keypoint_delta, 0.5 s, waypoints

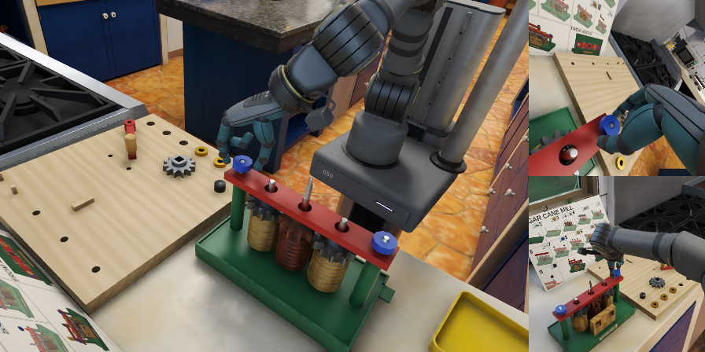R 3 304 428, 0 100 0, -97 0 23, 21, tips 13 16 104, 13 63 106, 5 36 62. Base. Camera 471, 7 61 79, 99 -11 0

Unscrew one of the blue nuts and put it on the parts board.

R500501499486499484515499517t500499500i500499500m500500500 B500500500
